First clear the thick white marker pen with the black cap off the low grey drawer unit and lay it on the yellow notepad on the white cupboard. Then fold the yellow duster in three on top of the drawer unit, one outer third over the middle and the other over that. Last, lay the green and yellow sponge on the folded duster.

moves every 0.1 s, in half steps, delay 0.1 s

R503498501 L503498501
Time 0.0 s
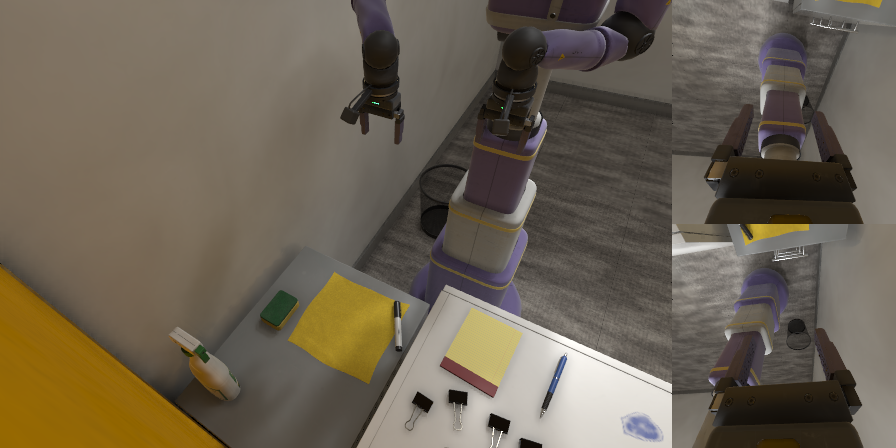C548 R515631430500600500416500555068e517568484 L570627410500600500416500555068e622587430

R496486500500494500500 L493492488496498501500
R482468498500484500494 L477480468491494505494e479496474
R470452494500474500500 L464468449488490507500e467492463
R461440493500466500497 L453462437484486508497
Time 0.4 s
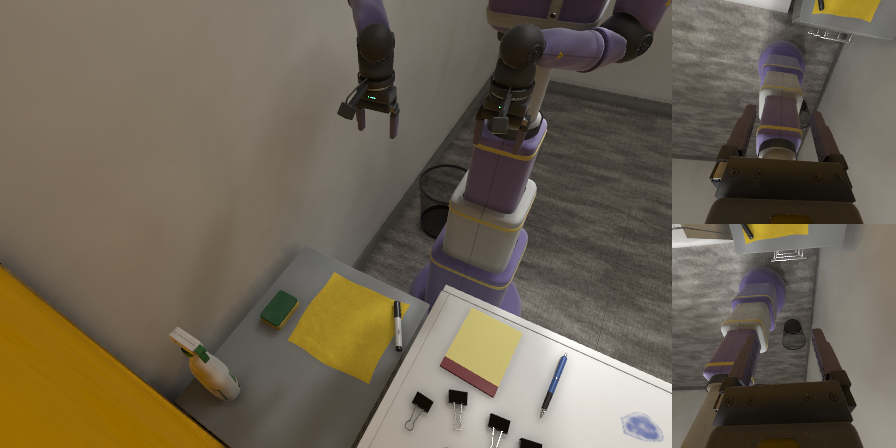C548 R512627430500600500412500548062e515566484 L567624405498600496415501552062e620587428

R457436493500464500500 L445456433481484511500
R457434495500464500497 L442450436481486511495
R459434494501464502500 L438444444479484512500
R459434494501462502497 L436440454476482511495
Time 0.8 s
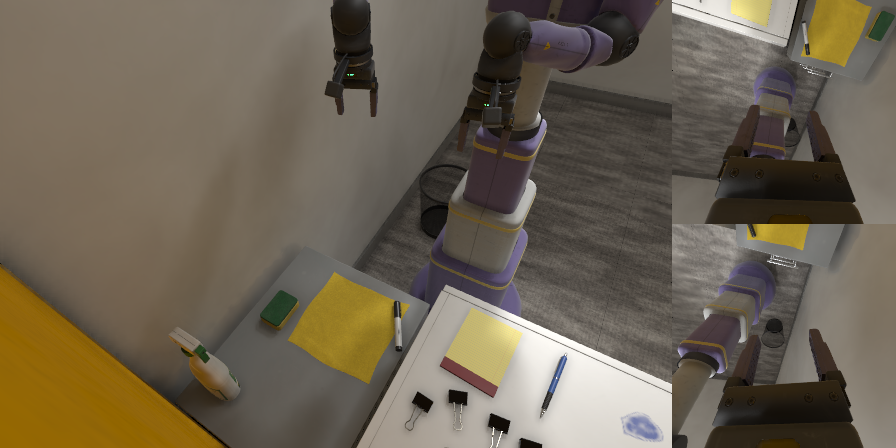C548 R502612428500600500402500522056e510559483 L553614390492598482409501542054e609583420

R459432494500462500500 L433438465476482509500
R457432495500464500496 L433434474476480509495
R457436495500466500500 L432432483476480509500e439446474
R461436493500466500500 L434434489477482507500e444436464
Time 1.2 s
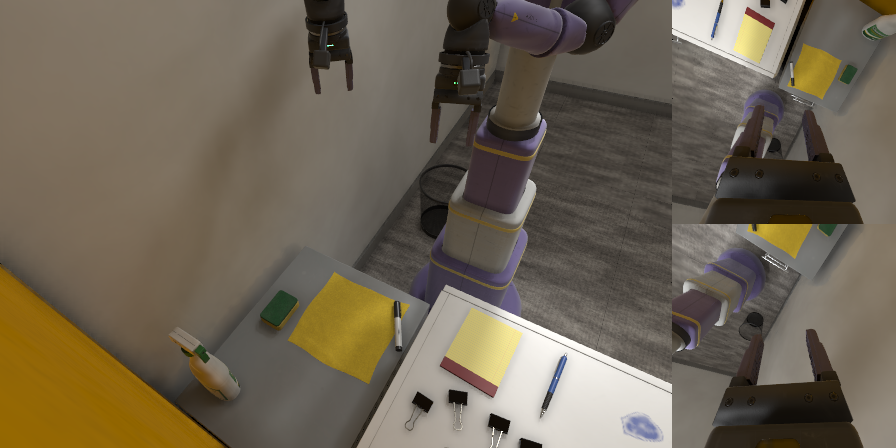C548 R492598426500600500400500493049e506552481 L537600383490593463404501527044e596575417

R467444493501470502500 L445444489479484506500e449436472
R477456496501476502500 L460456491485488506500e459444483
R489472498501486502500 L480472497491494505500e476464492
R498488501501494502503 L496486501497498503503
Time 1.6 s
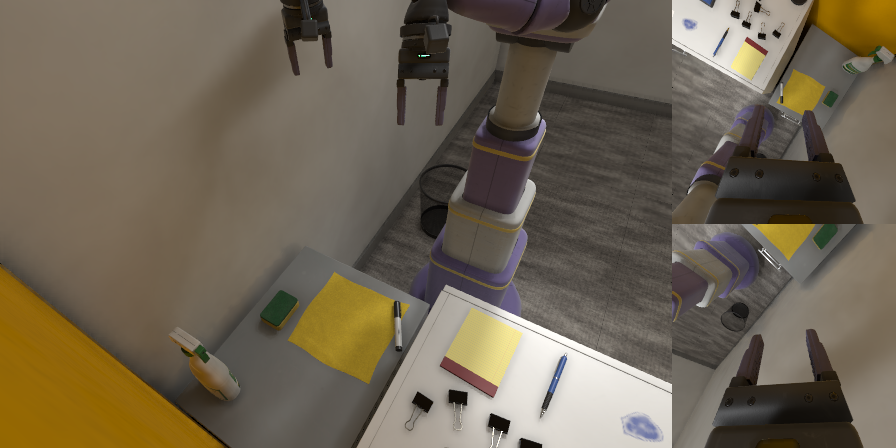C548 R484587425500600500404500472049e504547478 L526589380492586450401501517044e585563411

hold
hold
R505500502498502501496 L504500500500500500497
hold
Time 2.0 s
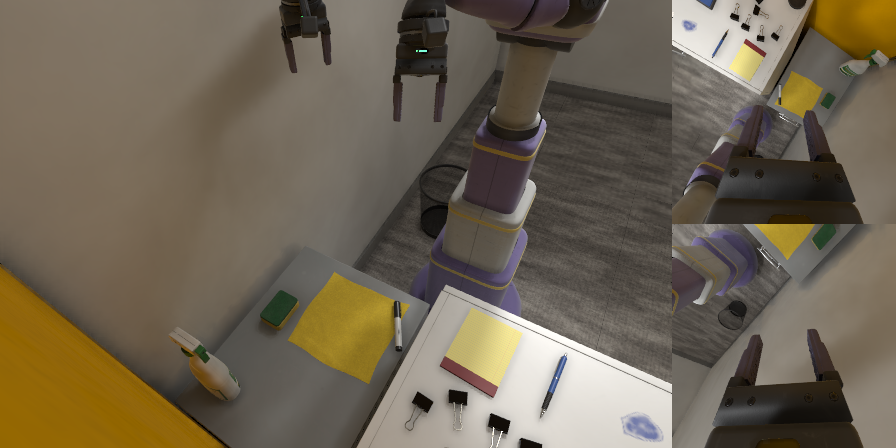C548 R484586425500600500404500471052e504547477 L525589380492586450401500516047e584561410

R503498501500500500500
hold
L507498502
hold
hold
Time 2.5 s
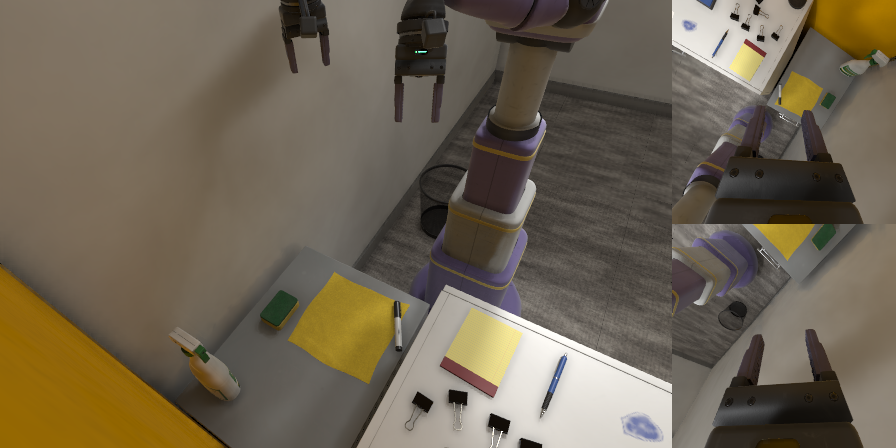C548 R484586425500600500404500471048e504547477 L525589380492586449401500516042e584561411

hold
R505498502
R508498504 L509496501
R508496504 L510496503
R507496502
hold
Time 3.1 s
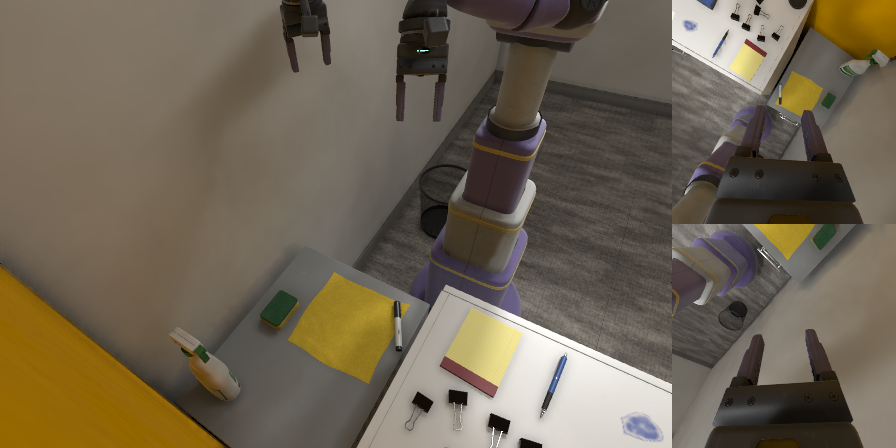C548 R484586425500600500404500471048e504547478 L526588381492586449401500516042e585562410

hold
hold
R504502500 L504502500
R505508502e502512493 L506508500e497500493
R505514502e502522493 L507514502e500508487
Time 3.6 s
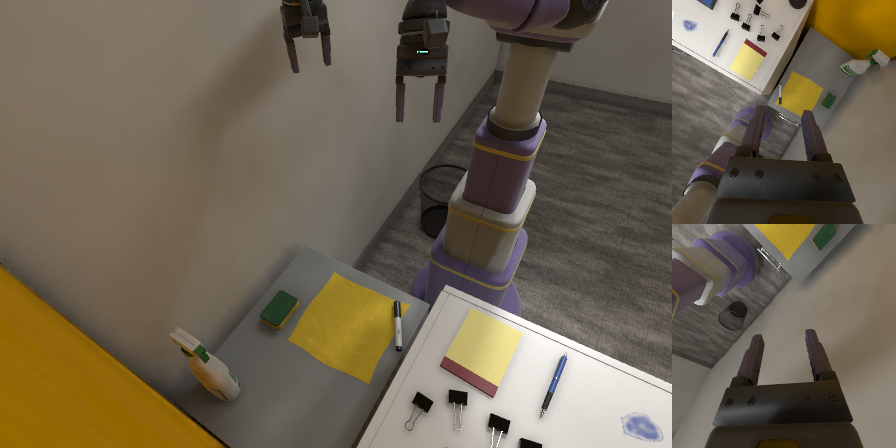C548 R484587425500600500404500471048e504547477 L525589381492586450401500516042e585562410

R504522500e501530491 L505522502e498516488
R504530500e500536494 L504530500e496522489
R503538503e500542494 L504538500e496530491
R503544503e502548493 L504544500e496536495
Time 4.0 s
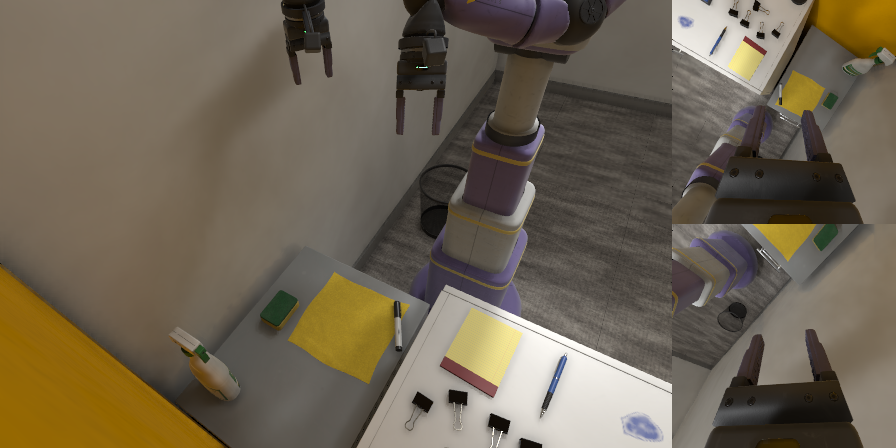C548 R485592425500600500404500471048e504553477 L526595381492586449401500516042e585566408

R505550502e502550493 L505550502e498540501
R505550502e502548493 L507550502e496540501
R505542502e502546493 L506542500e496538501
R504538500e501544491 L504538500e496536500
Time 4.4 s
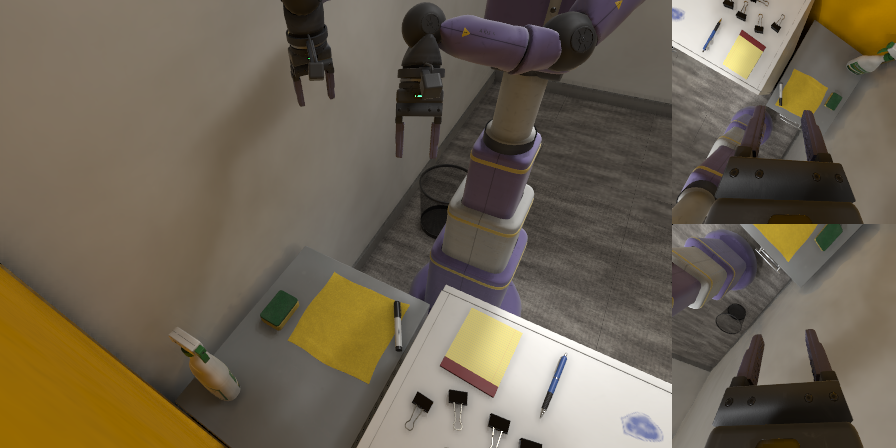C548 R484604425500600500404500471048e504564477 L526607381492586449401500516042e585576407

R504538500e499542492 L505538502e496536500
R504540500e500542494 L504540500e496536500
R503540503e500544494 L504540500e496536501
R503538503e500542494 L505538502e496536500
